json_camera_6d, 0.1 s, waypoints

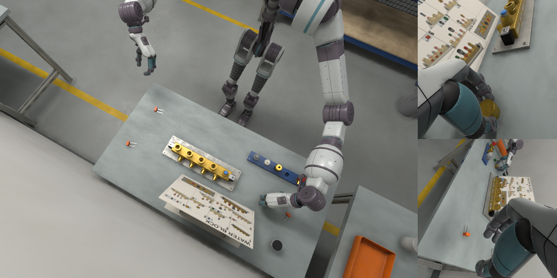R -337 -370 1172, -37 60 71, 71 67 -19, 48, tips 22 24 153, 30 92 155, 6 92 154. L 309 309 1159, -2 29 96, 99 -14 6, 29, tips 21 -33 153, 34 -82 154, 9 -82 154. Camera 1219, 2 -30 -95
{"right": {"position": [-0.337, -0.370, 1.172], "rotation": [0.593, -0.438, 0.675, 0.715, 0.672, -0.192], "gripper": 0.048, "thumb": [0.022, 0.024, 0.153], "index": [0.030, 0.092, 0.155], "middle": [0.006, 0.092, 0.154]}, "left": {"position": [0.309, 0.309, 1.159], "rotation": [-0.153, -0.947, 0.282, 0.988, -0.140, 0.065], "gripper": 0.029, "thumb": [0.021, -0.033, 0.153], "index": [0.034, -0.082, 0.154], "middle": [0.009, -0.082, 0.154]}}

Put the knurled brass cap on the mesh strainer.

{"right": {"position": [-0.337, -0.370, 1.172], "rotation": [0.597, -0.440, 0.671, 0.716, 0.670, -0.198], "gripper": 0.048, "thumb": [0.022, 0.024, 0.153], "index": [0.030, 0.092, 0.155], "middle": [0.006, 0.092, 0.154]}, "left": {"position": [0.308, 0.305, 1.149], "rotation": [-0.153, -0.944, 0.292, 0.988, -0.140, 0.065], "gripper": 0.014, "thumb": [0.024, -0.059, 0.145], "index": [0.032, -0.068, 0.150], "middle": [0.009, -0.068, 0.149]}}
